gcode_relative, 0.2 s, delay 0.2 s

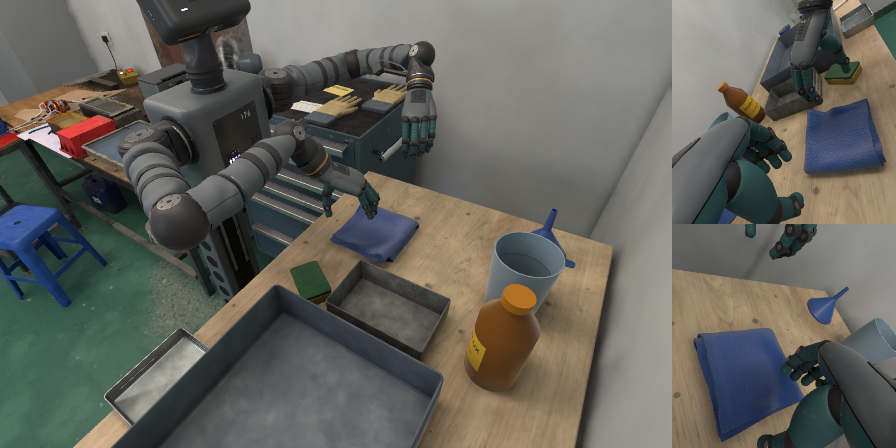R 373 41 113, 0 -1 -100, 77 64 -1, 72, tips 15 3 124, 21 90 125, 4 90 125, -13 91 121, -27 91 109. L 412 252 170, 7 -17 -98, -41 89 -18, 36, tips 15 -21 124, 21 -73 126, 4 -72 126, -13 -73 121, -28 -75 109. Camera 741 -482 628, -46 60 -65, 82 57 -6

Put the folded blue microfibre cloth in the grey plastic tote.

T1 G91 G1 X-1.2 Y8.4 Z-6.2 A0.2 B-0.3 C1.1 S72.3
T2 G91 G1 X1.2 Y9.9 Z0.2 A-0.2 B0.1 C1.2 S36.9
